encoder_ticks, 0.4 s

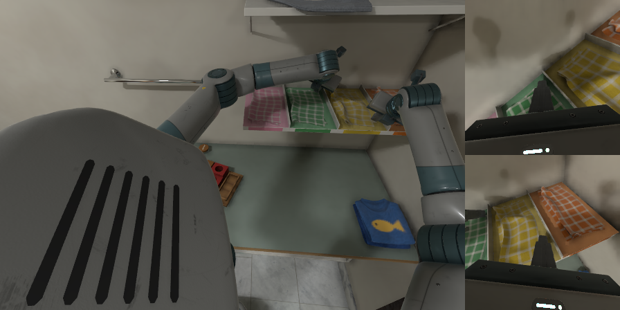R joints 82 0 -55 57 49 -68 36, 896 97 379, 63 38 -68, 30 -92 -24, 0. L joints 96 30 -87 65 49 -77 49, 917 358 380, 64 37 -68, 29 -93 -23, 0. Torso joints 722. Base. Camera 108 -82 834, 43 56 -71, 78 -63 -3
2982,2054,1423,2699,2600,1273,2456,0,3136,2392,1056,2787,2602,1172,2605,0,722,0,0,2048

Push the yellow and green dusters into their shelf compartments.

2976,2066,1424,2725,2600,1260,2465,0,3133,2398,1058,2784,2604,1176,2596,0,721,0,0,2048
